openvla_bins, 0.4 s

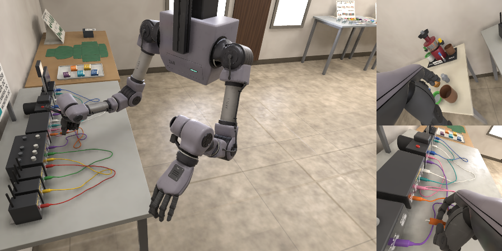R -618 45 1301, -30 92 26, -7 -29 95, 0, tips 15 39 108, 22 59 109, 5 46 62, -12 43 55, -28 40 50. L -62 224 783, -6 82 57, 63 -41 66, 96, tips 15 12 123, 26 -106 124, 5 -106 125, -16 -106 122, -40 -102 103. Base. Camera 897, 6 -82 -57

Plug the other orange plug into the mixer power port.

127 130 130 128 129 127 0 128 128 128 128 128 128 128 128 128 128 128 128 128 128 128 128 128 128 128 128 128 255 128 128 128 128 128 128 128 128 128 128 128 128 128 128 128 128 128 128
